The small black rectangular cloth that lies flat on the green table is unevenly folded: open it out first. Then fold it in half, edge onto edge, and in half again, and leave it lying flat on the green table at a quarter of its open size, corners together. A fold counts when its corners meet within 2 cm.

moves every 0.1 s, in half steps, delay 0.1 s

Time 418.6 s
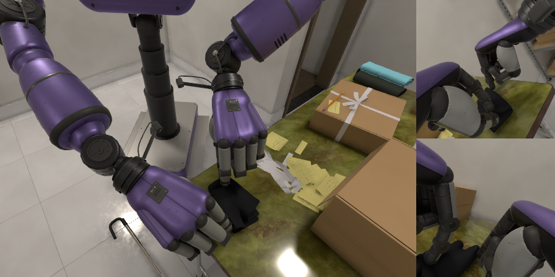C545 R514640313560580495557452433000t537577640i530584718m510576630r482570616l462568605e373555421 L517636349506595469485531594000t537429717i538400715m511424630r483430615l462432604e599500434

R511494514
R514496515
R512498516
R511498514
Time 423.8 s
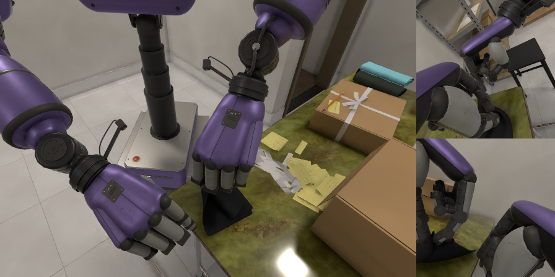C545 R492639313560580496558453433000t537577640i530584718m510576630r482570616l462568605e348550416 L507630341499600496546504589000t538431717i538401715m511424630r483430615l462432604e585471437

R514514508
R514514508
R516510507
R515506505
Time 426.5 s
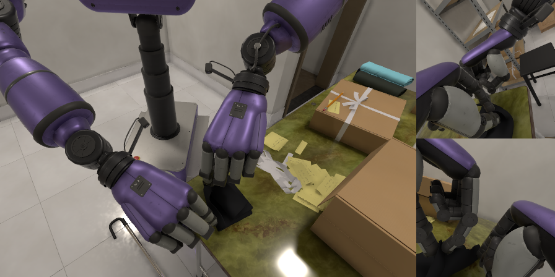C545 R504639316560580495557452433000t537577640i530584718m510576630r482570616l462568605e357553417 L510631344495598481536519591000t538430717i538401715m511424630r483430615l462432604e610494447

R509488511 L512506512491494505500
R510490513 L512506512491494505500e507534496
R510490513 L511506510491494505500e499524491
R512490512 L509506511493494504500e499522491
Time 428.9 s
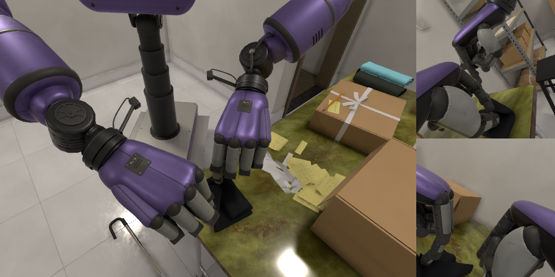C545 R501622313548587492572456446000t537577640i530584718m510576630r482570616l462568605e362531416 L514633347491594467525534591000t538430717i538401715m511424630r483430615l462432604e619508454

R493494500
hold
hold
hold
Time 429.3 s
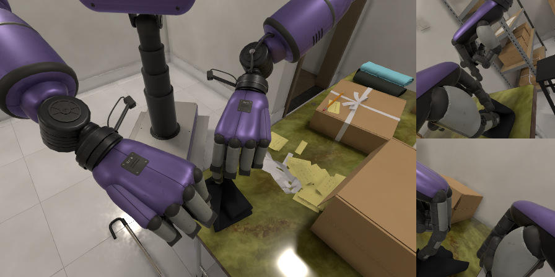C545 R500621312546589492574457449000t537577640i530584718m510576630r482570616l462568605e364527416 L515633347491594467525534591000t538430717i538401715m511424630r483430615l462432604e619508454

hold
R498498504t500501509i499510503
Rt497492543i496540508
Rt493455572i495569505
Rt491413563i496581496l501500500
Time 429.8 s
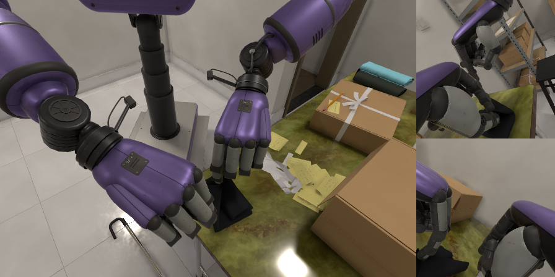C545 R500621312546589492574457449000t535575669i527609724m510576630r482570616l462568605e364527416 L515633347491594467525534591000t538430717i538401715m511424630r483430615l462432604e619508454

Rt494420532i500556493
Rt497449503i501530494l501500500
Rt499482497i502510498
Rt499492498
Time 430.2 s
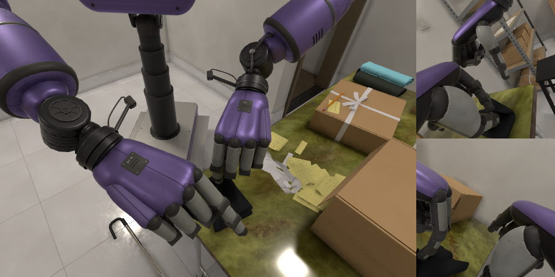C545 R500621312546589492574457449116t527487718i526681718m510576630r483570616l462568605e364527416 L515633347491594467525534591000t538430717i538401715m511424630r483430615l462432604e619508454

Rt500499500i503500501
Rt502502500i506505499
Rt504521505i506488504
Rt504528505i506488504
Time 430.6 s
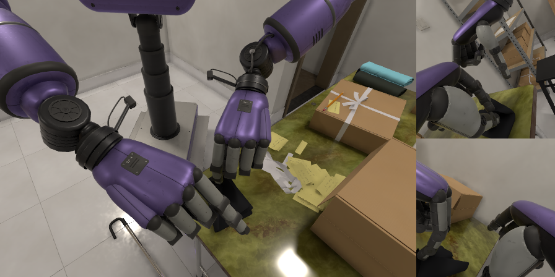C545 R500621312546589492574457449119t528485717i531683718m510576630r483570616l462568605e364527416 L515633347491594467525534591000t538430717i538401715m511424630r483430615l462432604e619508454

Rt503528504i505488504
Rt503528502i505488503
Rt503523500i504488502
Rt503519499i502488502
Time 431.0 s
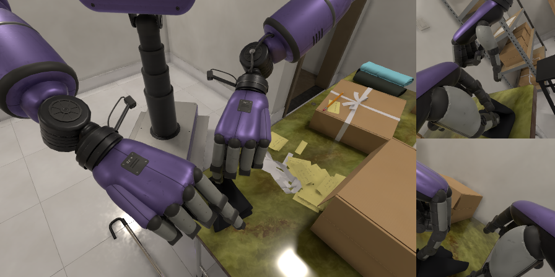C545 R500621312546589492574457449073t532521722i538664723m510576630r483570616l462568605e364527416 L515633347491594467525534591000t538430717i538401715m511424630r483430615l462432604e619508454

Rt501511499i500488501
Rt501509499i499488501
Rt501508499i499488501
Rt501507499i499488501
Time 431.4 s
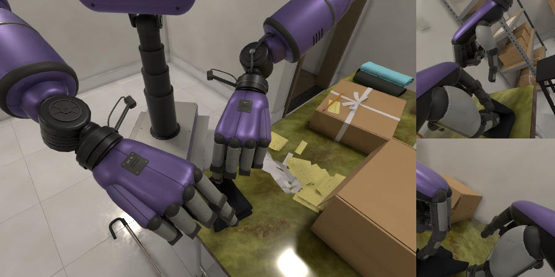C545 R500621312546589492574457449048t534538721i538647725m510576630r483570616l462568605e364527416 L515633347491594467525534591000t538430717i538401715m511424630r483430615l462432604e619508454

Rt501506499i500488500
Rt501508499i499498500
Rt502516498i500505499
Ri500499499
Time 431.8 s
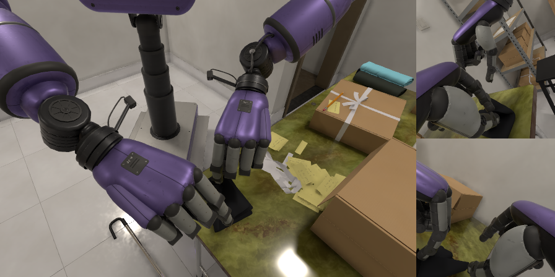C545 R500621312546589492574457449033t536547720i538637726m510576630r483570616l462568605e364527416 L515633347491594467525534591000t538430717i538401715m511424630r483430615l462432604e619508454

Ri500495500
Rt500502500i500491500
Ri500494499
Ri500498499
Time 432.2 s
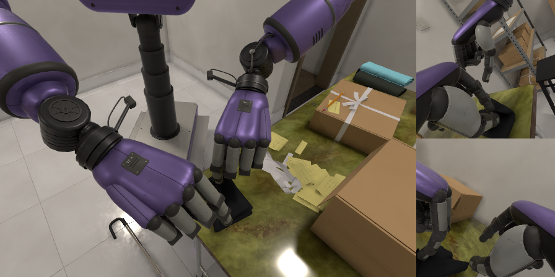C545 R500621312546589492574457449020t537559718i538632725m510576630r483570616l462568605e364527416 L515633347491594467525534591000t538430717i538401715m511424630r483430615l462432604e619508454

Ri500498499
Ri500495499
hold
Ri500495499
Ri500496499
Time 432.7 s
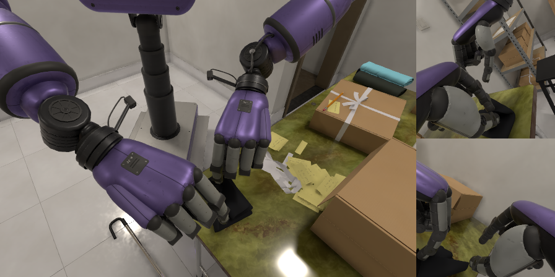C545 R500621312546589492574457449016t537558719i538624723m510576630r483570616l462568605e364527416 L515633347491594467525534591000t538430717i538401715m511424630r483430615l462432604e619508454

hold
Ri500497499
R500504504498500501500i499497499
R505510504i499497499
R513518506499498503500i500497499
R518524508500496504500i500497499
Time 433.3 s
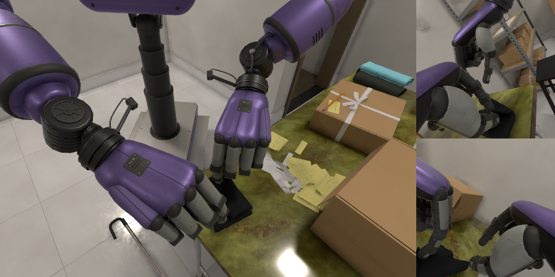C545 R501623312545589492575457449014t537558719i537619721m510576630r483570616l462568605e365528416 L514633347491594467525534591000t538430717i538401715m511424630r483430615l462432604e619508454

R521528508499496505500i500497499
R518528508496498505500i500497499
R514530508496500505500i500498499
R510532508497500502500
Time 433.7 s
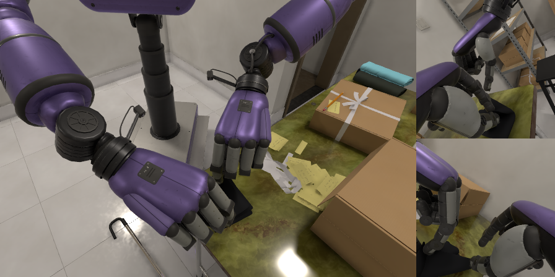C545 R505629312542590493578460452012t537559719i537616720m510576630r483570616l462568605e374534419 L515633347491594467525535591000t538430717i538401715m511424630r483430615l462432604e619508454

R506532506
R500532507
R496526509
R495518508
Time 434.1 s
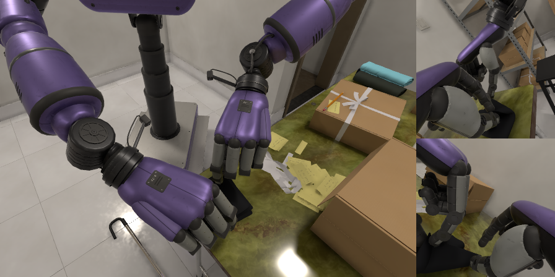C545 R507637313542591493579460453011t537559719i537615720m510576630r483570616l462568605e379541420 L515633347491594467525535591000t538430717i538401715m511424630r483430615l462432604e619508454

R495508508
hold
R495498508
hold
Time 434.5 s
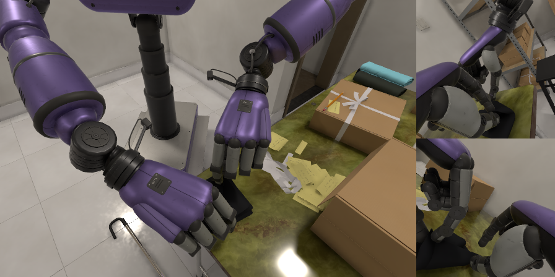C545 R507639312542590492578460453011t537559719i537615720m510576630r483570616l462568605e379543421 L515633347491594467525534591000t538430717i538401715m511424630r483430615l462432604e619508454

Rt500502500
Rt502522494i501492499
Ri502489497
Rt502521494i501489497
Rt501512496i500489496
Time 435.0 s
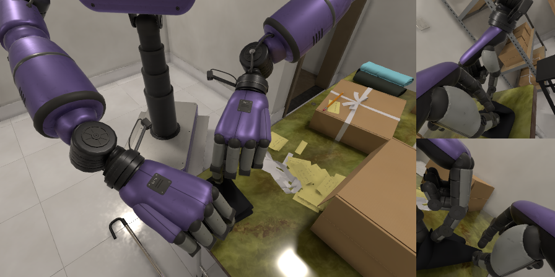C545 R507639312542590492578460453000t539575714i538608718m510576630r483570616l462568605e379543421 L514633347491594467525534591000t538430717i538401715m511424630r483430615l462432604e619508454

Ri499489496
hold
Ri499489496
hold
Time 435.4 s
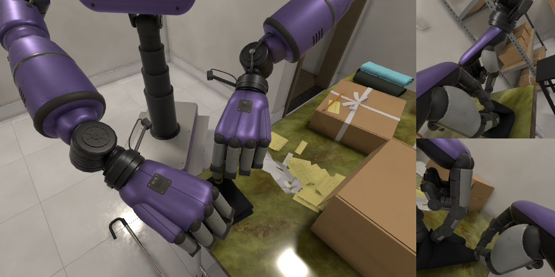C545 R507639312542590492578460453000t539582713i538602716m510576630r483570616l462568605e379543421 L515633347491594467525534591000t538430717i538401715m511424630r483430615l462432604e619508454

hold
hold
Rt498493504i498510503
Ri498509502
hold
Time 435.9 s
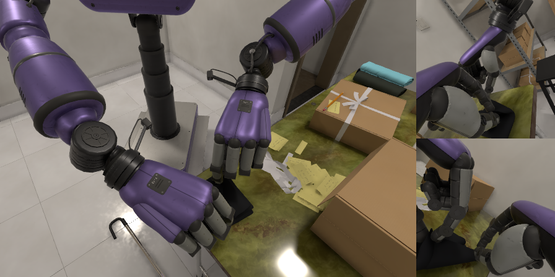C545 R507639312542590492578460453000t539581713i538603717m510576630r483570616l462568605e379543421 L515633347491594467525534591000t538430717i538401715m511424630r483430615l462432604e619508454

Rt500498500i499507500
Ri500507501
Ri500508501
Ri500508501
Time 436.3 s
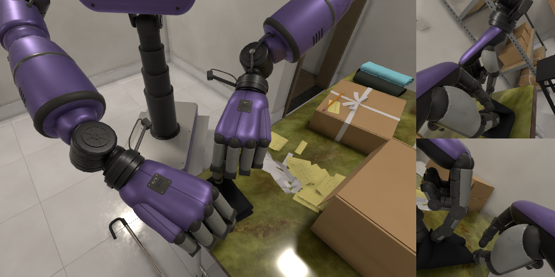C545 R507639312542590492578460453000t538575716i536615718m510576630r483570616l462568605e379543421 L515633347491594467525534591000t538430717i538401715m511424630r483430615l462432604e619508454

Ri500508500
hold
hold
hold
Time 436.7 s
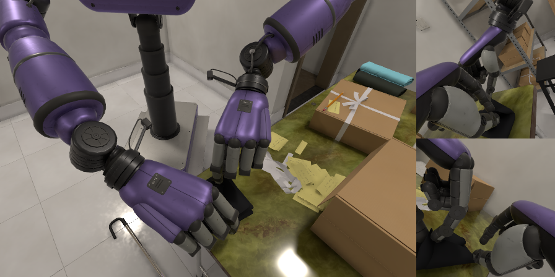C545 R507639312542590492578460453000t538575716i536624719m510576630r483570616l462568605e379543421 L515633347491594467525534591000t538430717i538401715m511424630r483430615l462432604e619508454

hold
R490496511
R487496513
R484502512
R488512512
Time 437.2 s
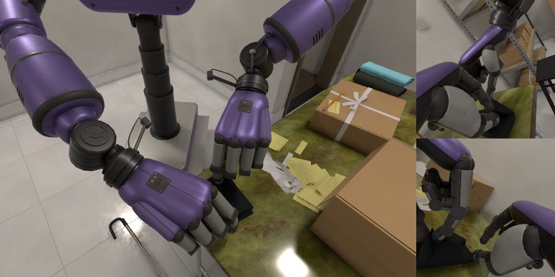C545 R506638313542590492578460452000t538575716i536625719m510576630r483570616l462568605e376541420 L515633347491594467525534591000t538430717i538401715m511424630r483430615l462432604e619508454

R493516509
R497512506
hold
hold
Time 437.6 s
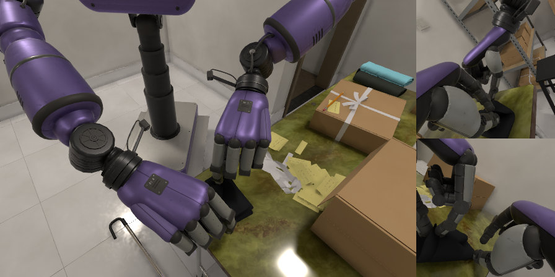C545 R505641314542590492578460453000t538575716i536625719m510576630r483570616l462568605e376543420 L515633347491594467525534591000t538430717i538401715m511424630r483430615l462432604e619508454

hold
hold
hold
R494492506
R491486508
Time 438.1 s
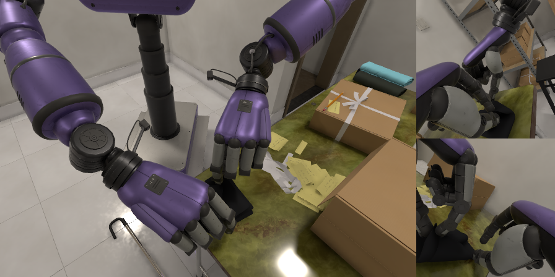C545 R505641314542590492578460453000t538575716i536625719m510576630r483570616l462568605e376543420 L515633347491594467525534591000t538430717i538401715m511424630r483430615l462432604e619508454

R486482508
R483484510
R478490510
R476498510
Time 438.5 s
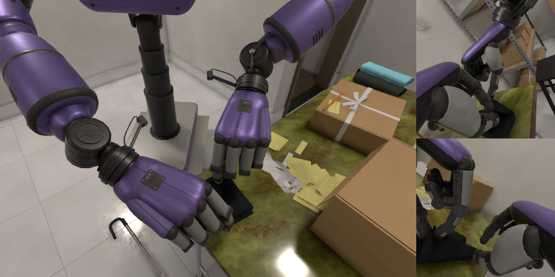C545 R503638314542590491578459452000t538575716i536625719m510576630r483570616l462568605e371538418 L514633347491594467525534591000t538430717i538401715m511424630r483430615l462432604e619508454

R479508508
R486518508
R491518508
R493512504
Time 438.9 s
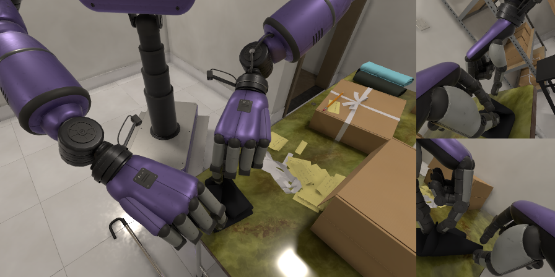C545 R499639315542590492578459453000t538575716i536625719m510576630r483570616l462568605e367538417 L514633347491594467525534591000t538430717i538401715m511424630r483430615l462432604e619508454

hold
hold
hold
hold
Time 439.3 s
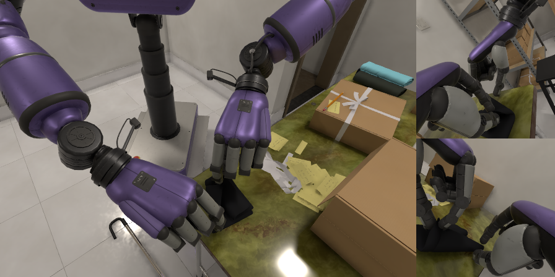C545 R499641315542590492578459453000t538575716i536625719m510576630r483570616l462568605e367539417 L515633347491594467525534591000t538430717i538401715m511424630r483430615l462432604e619508454

R503498505499502503500
R509498504498502504500
R518498503494502506500
R517498502492502507500
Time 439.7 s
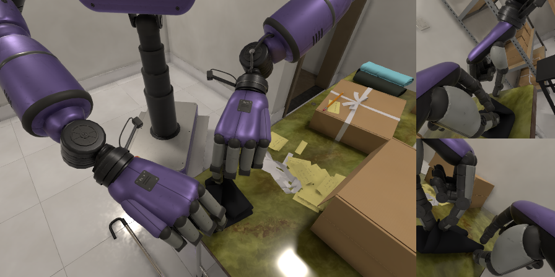C545 R500641315541591492578460452000t538575716i536625719m510576630r483570616l462568605e369538417 L514633347491594467525534591000t538430717i538401715m511424630r483430615l462432604e619508454

R516498504494502510500
R510500506496502516500
R509502507497502518500
R506500506497504518500
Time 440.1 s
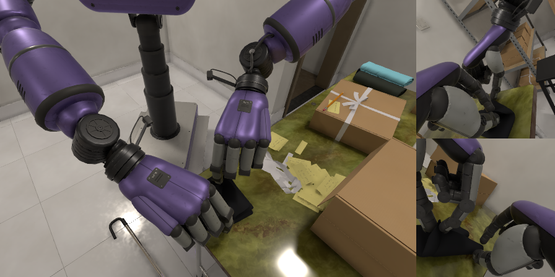C545 R503642315534593488581465453000t538575716i536625719m510576630r483570616l462568605e376535419 L514633347491594467525534591000t538430717i538401715m511424630r483430615l462432604e619508454

R499500505496502514500t498499501
R497500506496502509500t494499501
hold
R496502505498500504500
